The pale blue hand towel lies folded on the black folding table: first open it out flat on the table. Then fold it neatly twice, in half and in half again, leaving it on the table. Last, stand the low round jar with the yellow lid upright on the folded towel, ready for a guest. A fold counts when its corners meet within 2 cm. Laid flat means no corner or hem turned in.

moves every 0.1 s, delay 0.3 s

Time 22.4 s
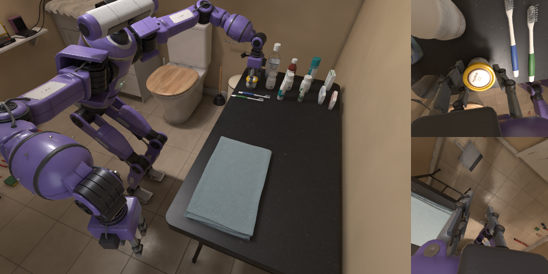C546 R446658307500600500400500503039e375597354 L567697560500600500462500407065e492609588

hold
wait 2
L499479500
L498460497
L495465482
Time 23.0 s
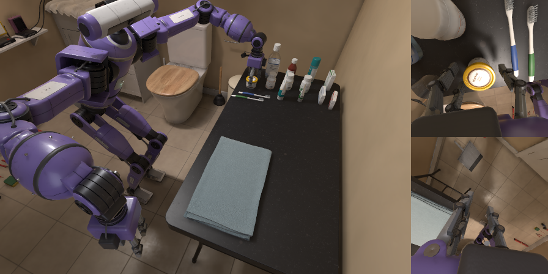C546 R446658307500600500400500503039e375597354 L567697560500600500462500407090e492609588

L490481466500500500460
L488493456500500500460e506495492
L487498454500500500460
L485503454500500501460
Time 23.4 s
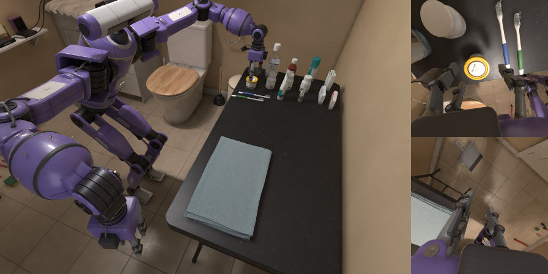C546 R445658307500600500400500503039e375596354 L566685556500600500462500407090e490606589

L484509455500500501460
L485515457500500500465
L486522461
L488532470e511511487
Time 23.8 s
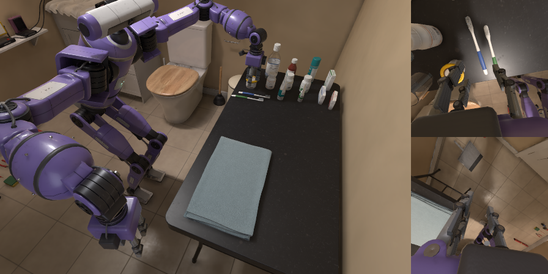C546 R446658307500600500400500503039e375597354 L560684536500600501463501407055e494605586

L492537480e509511488
L497524491
L499508498499500500500
hold
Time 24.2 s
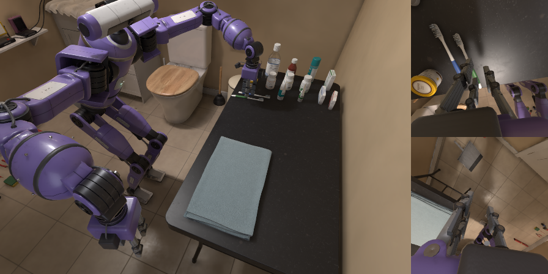C546 R446658307500600500400500503039e375597354 L554694520500600501463501407020e499609579

hold
hold
L500502500
L500503500
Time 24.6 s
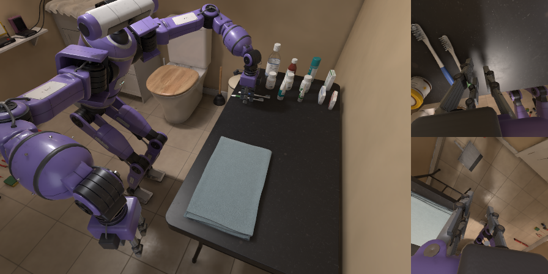C546 R446658307500600500400500503039e375596354 L553700517500600500463500407020e500611577

L500504500
L500504500
L500504500
L500504500
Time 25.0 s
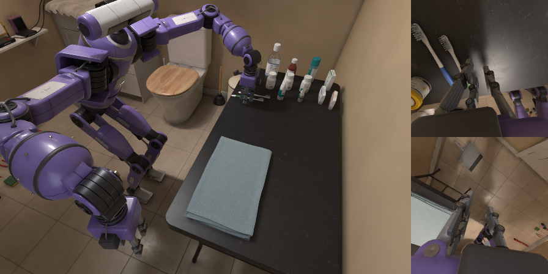C546 R446658307500600500400500503039e375596354 L553701517500600500463500407020e500611577

L500504500
L500504500
L500500500
hold
